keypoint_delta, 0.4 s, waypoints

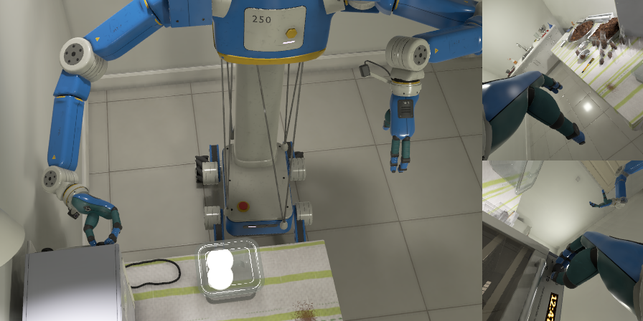R -295 1427 744, 14 0 -99, 96 -23 14, 18, tips 14 26 124, 20 59 125, 4 60 125. L 367 1239 899, 0 100 0, -7 0 100, 96, tips 15 12 123, 21 -106 124, 4 -106 125. Base. Camera 1726, 2 82 57, 100 -2 0

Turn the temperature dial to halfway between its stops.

R499501499513487501484513497t501519494i500486495m500495498 L500500499 B500500500
